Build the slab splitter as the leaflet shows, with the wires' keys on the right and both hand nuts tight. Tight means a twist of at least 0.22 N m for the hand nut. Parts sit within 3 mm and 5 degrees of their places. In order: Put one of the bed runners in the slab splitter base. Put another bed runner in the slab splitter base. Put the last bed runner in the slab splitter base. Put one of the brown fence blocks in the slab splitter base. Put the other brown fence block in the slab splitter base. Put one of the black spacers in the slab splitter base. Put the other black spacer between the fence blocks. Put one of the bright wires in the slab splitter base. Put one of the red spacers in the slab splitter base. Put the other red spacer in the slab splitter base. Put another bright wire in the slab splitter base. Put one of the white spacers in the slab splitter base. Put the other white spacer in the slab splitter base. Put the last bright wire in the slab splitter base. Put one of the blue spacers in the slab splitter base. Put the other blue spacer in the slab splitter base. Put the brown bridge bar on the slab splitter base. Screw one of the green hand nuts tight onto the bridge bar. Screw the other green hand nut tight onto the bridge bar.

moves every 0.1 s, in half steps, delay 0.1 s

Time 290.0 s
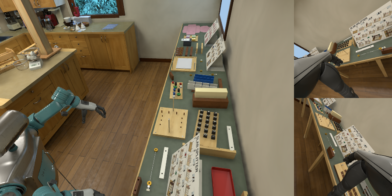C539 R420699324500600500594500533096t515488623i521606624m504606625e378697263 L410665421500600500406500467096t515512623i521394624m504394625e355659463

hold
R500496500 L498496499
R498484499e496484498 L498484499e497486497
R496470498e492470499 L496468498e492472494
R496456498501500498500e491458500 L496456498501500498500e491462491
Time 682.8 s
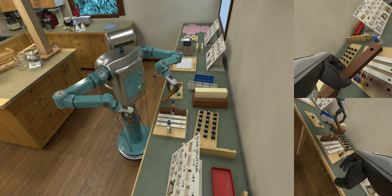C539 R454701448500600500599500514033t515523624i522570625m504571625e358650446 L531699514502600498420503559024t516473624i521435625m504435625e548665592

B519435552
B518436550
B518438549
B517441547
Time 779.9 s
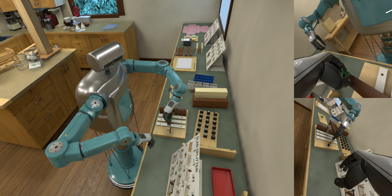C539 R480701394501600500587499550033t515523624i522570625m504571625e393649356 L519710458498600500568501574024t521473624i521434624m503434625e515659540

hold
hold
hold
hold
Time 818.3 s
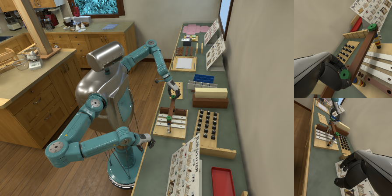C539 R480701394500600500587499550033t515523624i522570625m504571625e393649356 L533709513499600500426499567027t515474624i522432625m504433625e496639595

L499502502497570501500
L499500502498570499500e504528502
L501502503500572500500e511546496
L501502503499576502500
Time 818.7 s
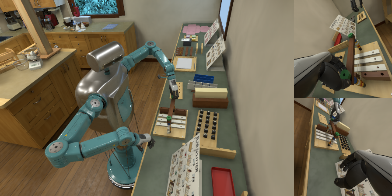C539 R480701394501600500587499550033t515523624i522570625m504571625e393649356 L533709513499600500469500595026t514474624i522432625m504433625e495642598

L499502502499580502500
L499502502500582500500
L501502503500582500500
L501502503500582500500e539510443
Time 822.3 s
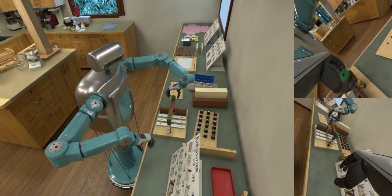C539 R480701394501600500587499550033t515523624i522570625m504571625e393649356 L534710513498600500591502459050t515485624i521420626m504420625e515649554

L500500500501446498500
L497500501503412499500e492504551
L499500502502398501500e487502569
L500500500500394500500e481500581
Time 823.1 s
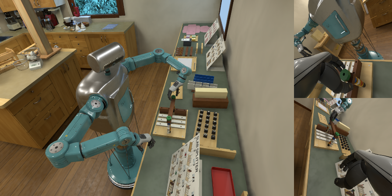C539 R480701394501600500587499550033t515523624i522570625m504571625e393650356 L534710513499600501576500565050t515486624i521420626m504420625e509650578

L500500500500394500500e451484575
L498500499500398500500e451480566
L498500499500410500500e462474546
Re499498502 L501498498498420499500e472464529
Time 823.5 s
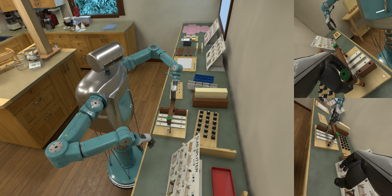C539 R480701394501600500586499550033t515523624i522570625m504571625e393649356 L533710514498600501510499599050t515486624i521420626m504420625e499647593

L498500499500424500500e478470519
L496500498500428500500e487494514
Re500504500 L499500497500430500500e492518512
Re501506498 L501500498500424500500e504528502
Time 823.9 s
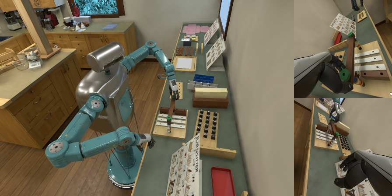C539 R480701394501600500587499550033t515523624i522570625m504571625e393649356 L533710513498600501456499590050t515486624i521420626m504420625e495642598

L503500499502414501500e514526489
L505496498501408498500e527506468
Re500498500 L503498499501402498500e544496445
L501498498501396498500e553492425
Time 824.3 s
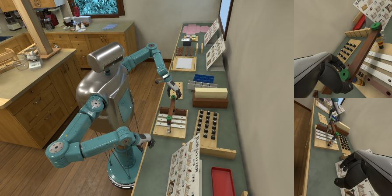C539 R480701394500600500587500550033t515523624i522570625m504571625e393649356 L533710513498600501413498549050t515486624i521420626m504420625e497646595

L503502499502394501500e555496411
Re500500500 L503500499503394499500e552496403
L499502502504394500500e545502404
L500502500504394502500e535488402
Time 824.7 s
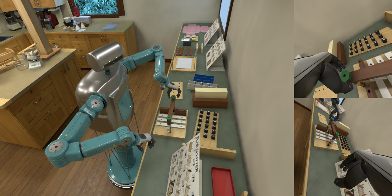C539 R480701394501600500587499550033t515523624i522570625m504571625e393649356 L533709513499600499403498475050t515486624i521420626m504420625e508645579

L501500498504396502500e522454401
Re499494502 L500500500504412502500e511446417
L500498500502450501500e503466455
Re500508500 L499500502
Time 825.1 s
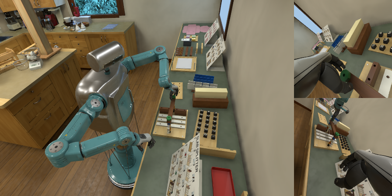C539 R480701394501600500587499550033t515523624i522570625m504571625e393649356 L534710513499600500444499417050t515486624i521420626m504420625e513638560

hold
L500500500502500501500
hold
L500500500500500500500
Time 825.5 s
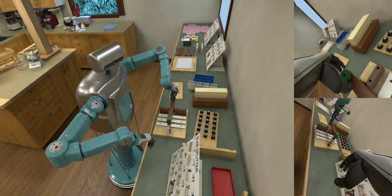C539 R480701394501600500587500550033t515523624i522570625m504571625e393650356 L534709513498600500451499413050t515486624i521420626m504420625e513638558

hold
hold
hold
hold
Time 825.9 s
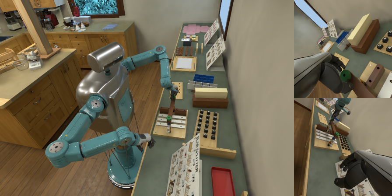C539 R480701394501600500587499550033t515523624i522570625m504571625e393650356 L534709513498600500451499413050t515486624i521420626m504420625e513638558

hold
L499500497500494500500t500495500i500505500m501504500
L499500497500488500500t500494500m501505500
L499500497500490500500i500506500m500505500
Lt500496500i500507500m500505500
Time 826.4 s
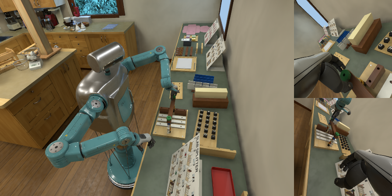C539 R480701394501600500587499550033t515523624i522570625m504571625e393650356 L533709513498600500454499411044t515482624i521424626m504423625e513638557

Lt500496500i500507500m500505500
Lt500496500i500507500m500505500
Lt500496500i500502499m500505500
Lt500496500m500505500
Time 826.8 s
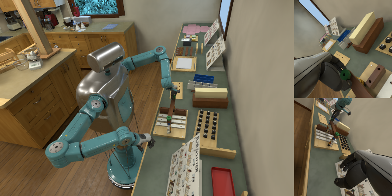C539 R480701394501600500587499550033t515523624i522570625m504571625e393650356 L533709513498600500456499410033t515478624i521430626m504429625e513638557

Lt500496500m500501500
Lt500497499i500506499m500502499
Lt501490497i500511498m500504498
Lt501483495i500515496m500507497
Lt501482495i499515496m500507497
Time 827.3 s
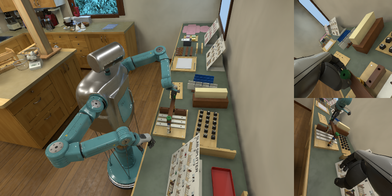C539 R480701394501600500587499550033t515523624i522570625m504571625e393650356 L533710513498600500456499410028t515475624i521431625m504431625e513638557

Lt501485496i499513497m500506498
Lt502483496i499514497
Lt502482495i499515496m501506498
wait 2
L499498497500532500500
L499500497500564500500e491482535
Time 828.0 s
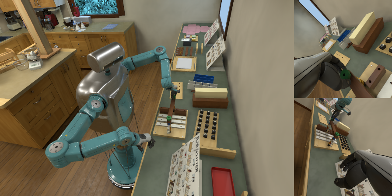C539 R480701394501600500587499550033t515523624i522570625m504571625e393650356 L533710513498600500456499410027t515474624i521432626m504432625e513638557

L499500497498580499500e486480546
L499500497497580501500e483486558
L499500497497580501500e480494565
L499500497498580499500e475498570
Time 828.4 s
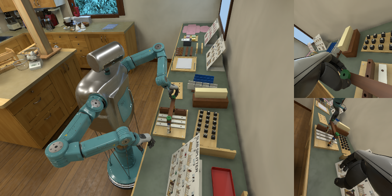C539 R480701394501600500587499550033t515523624i522570625m504571625e393649356 L533710513498600500417499444027t515474624i521432626m504432625e511635566

L499500497498580499500e472504573
L499500497499580502500e467506575
L498500499497578501500e462508571
L498500499497578501500e461510568
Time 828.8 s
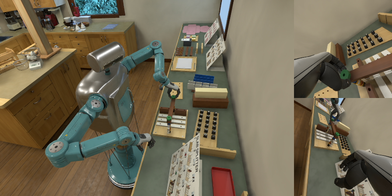C539 R480701394501600500587499550033t515523624i522570625m504571625e393650356 L533710513498600501400498499027t514474624i521432626m504432625e505635581

L498500499497580501500e462516562
L498500499498580499500e466522553
L498502499498578499500e473518536
L498502499499576502500
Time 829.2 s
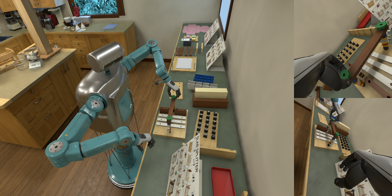C539 R480701394501600500587499550033t515523624i522570625m504571625e393649356 L533710513499600500416499554027t514474624i521432625m504432625e497638594

L500502500499572502500
L500502500498570499500e499516506
Re501496498 L500500500498570499500e507542503
L500502500498574499500
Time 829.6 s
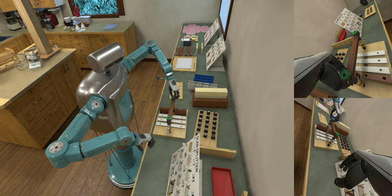C539 R480701394501600500587499550033t515523624i522570625m504571625e393650356 L533710513499600500455499589027t515475624i521433625m504433624e495640597

L500502500498580499500
L500500500500582500500
L500500500500582500500m500504499
L500500500498580499500
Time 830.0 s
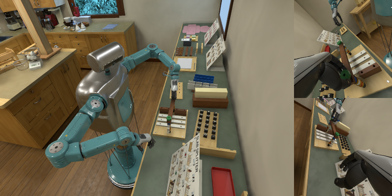C539 R480701394501600500587499550033t515523624i522570625m504571625e393650356 L533710513499600500510500600027t516475624i521433625m504433624e499648594

L500500500498580499500e536508444
L500500500500580500500e538502434
L501500498500580500500e535502430
L503500499500582500500e532504429
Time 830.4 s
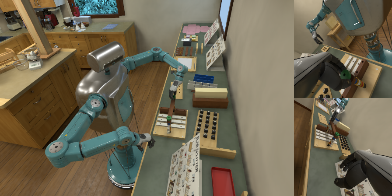C539 R480701394501600500587499550033t515523624i522570625m504571625e393649356 L533710513498600499563502578027t516475624i521433625m504433625e507650582

L503500499501582498500e528502427
L501500498501580498500e523494429
L501500498501580498500e519490432
L501502498501580498500e515492437
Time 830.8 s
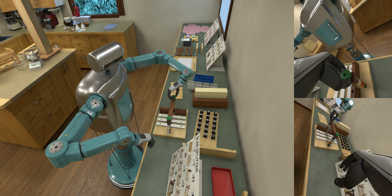C539 R480701394501600500587499550033t515523624i522570625m504571625e393649356 L533710513498600499595502530026t517475624i521432625m504433625e512651568

L503500499501582498500e511494441
L503500499501582498500e506492448
L503502499501564498500t499482495
L503500499503532499500
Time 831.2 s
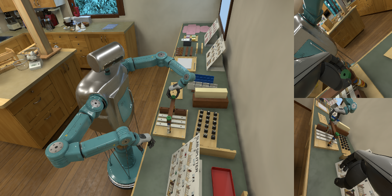C539 R480701394501600500587499550033t515523624i522570625m504571625e393649356 L533710513497600498596502472026t517474624i521432626m504433625e515650556

hold
hold
hold
hold
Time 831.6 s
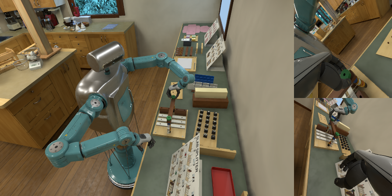C539 R480701394501600500587499550033t515523624i522570625m504571625e393649356 L533710513497600499591502459026t516474624i521432626m504433625e515649554

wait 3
Lt498482495i500515496
Lt499490498i500508498m500502500
Lt500499500i500501500m500501500
Lt501501500i499499500m500499500
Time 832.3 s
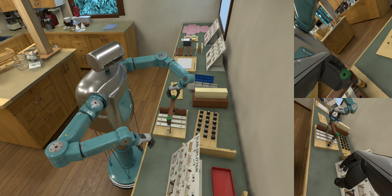C539 R480701394501600500587499550033t515523624i522570625m504571625e393649356 L533710513497600499591502459027t515474624i521432626m504433625e515649554

Lt501502500i499499500m500498500
Lt500502500i499498500m500498500
L502500501501500498500t500503500i500498500m500497500
Lt499508500i500492499m500492500
